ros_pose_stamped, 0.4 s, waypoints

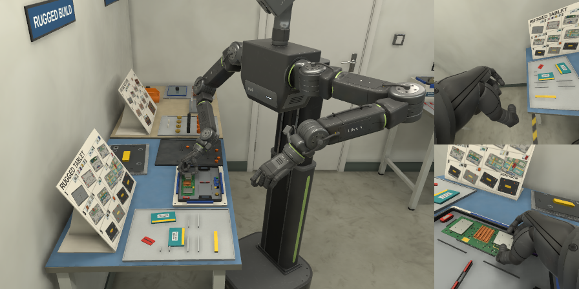R 359 -165 27, 26 45 -86, 87 -49 0, 15, tips 14 20 91, 14 57 92, 6 37 57, -8 35 51, -18 34 45. L 400 374 309, 0 -31 -95, -100 0 0, 30, tips 13 -10 91, 13 -69 92, 5 -37 62, -8 -33 56, -18 -32 49. Base. Camera 993 1017 875, -49 -74 -46, -84 54 3
right_pose: {position: {x: 0.3593, y: -0.1651, z: 0.0274}, orientation: {x: -0.832, y: -0.486, z: -0.232, w: 0.134}}
right_gripper: {position: 0.0148}
right_thumb: {thumb_x: 0.0138, thumb_y: 0.0195, thumb_z: 0.0910}
right_index: {index_x: 0.0141, index_y: 0.0571, index_z: 0.0920}
right_middle: {middle_x: 0.0056, middle_y: 0.0369, middle_z: 0.0567}
right_ring: {ring_x: -0.0085, ring_y: 0.0346, ring_z: 0.0505}
right_little: {little_x: -0.0184, little_y: 0.0340, little_z: 0.0454}
left_pose: {position: {x: 0.3996, y: 0.3743, z: 0.3087}, orientation: {x: 0.698, y: -0.698, z: 0.111, w: 0.110}}
left_gripper: {position: 0.0297}
left_thumb: {thumb_x: 0.0131, thumb_y: -0.0104, thumb_z: 0.0906}
left_index: {index_x: 0.0132, index_y: -0.0688, index_z: 0.0917}
left_middle: {middle_x: 0.0054, middle_y: -0.0366, middle_z: 0.0622}
left_ring: {ring_x: -0.0081, ring_y: -0.0334, ring_z: 0.0556}
left_little: {little_x: -0.0182, little_y: -0.0322, little_z: 0.0495}
base: {forward: 0.0000, left: 0.0000, turn_left: 0.000}

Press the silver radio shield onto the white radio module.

right_pose: {position: {x: 0.3576, y: -0.1641, z: 0.0174}, orientation: {x: -0.828, y: -0.493, z: -0.231, w: 0.135}}
right_gripper: {position: 0.0111}
right_thumb: {thumb_x: 0.0134, thumb_y: 0.0216, thumb_z: 0.0900}
right_index: {index_x: 0.0145, index_y: 0.0536, index_z: 0.0908}
right_middle: {middle_x: 0.0056, middle_y: 0.0369, middle_z: 0.0568}
right_ring: {ring_x: -0.0085, ring_y: 0.0346, ring_z: 0.0507}
right_little: {little_x: -0.0176, little_y: 0.0341, little_z: 0.0445}
left_pose: {position: {x: 0.3998, y: 0.3746, z: 0.3085}, orientation: {x: 0.699, y: -0.698, z: 0.111, w: 0.113}}
left_thumb: {thumb_x: 0.0133, thumb_y: -0.0106, thumb_z: 0.0908}
left_index: {index_x: 0.0133, index_y: -0.0693, index_z: 0.0908}
left_middle: {middle_x: 0.0055, middle_y: -0.0369, middle_z: 0.0618}
left_little: {little_x: -0.0180, little_y: -0.0323, little_z: 0.0488}
base: {forward: 0.0001, left: -0.0001, turn_left: 0.000}
